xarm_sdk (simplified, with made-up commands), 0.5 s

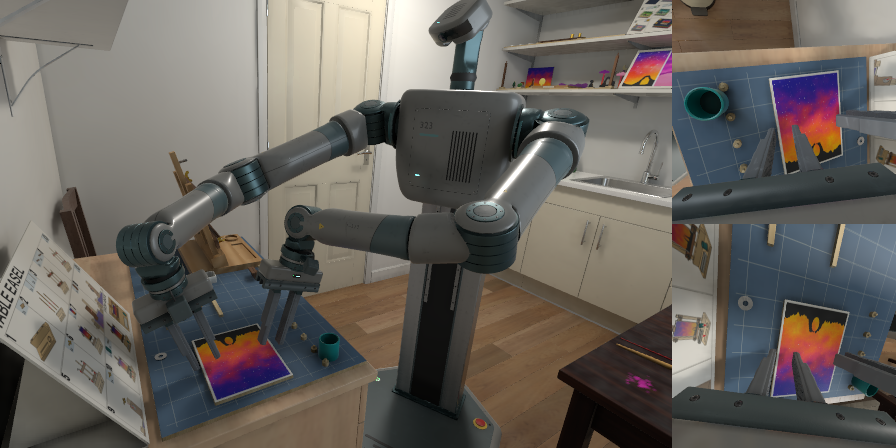R 702 -266 843, -26 14 -95, -84 44 30, 30. L 579 -201 842, 27 -13 -95, 84 -45 30, 30. Base. Camera 1107 246 1324, -83 -47 -31, -51 86 5
right.set_servo_cartesian([702.2, -265.7, 842.5, 162.7, 0.1, -117.8])
right.set_gripper_position(201)
left.set_servo_cartesian([579.0, -200.5, 842.2, 162.7, -0.4, 62.3])
left.set_gripper_position(202)
base.move(0.0, 0.0, 0.0)

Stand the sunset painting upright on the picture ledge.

right.set_servo_cartesian([701.9, -265.9, 828.8, 163.1, 0.0, -117.7])
left.set_servo_cartesian([579.0, -200.4, 828.1, 162.7, -0.4, 62.3])
base.move(-0.1, 0.0, 0.0)
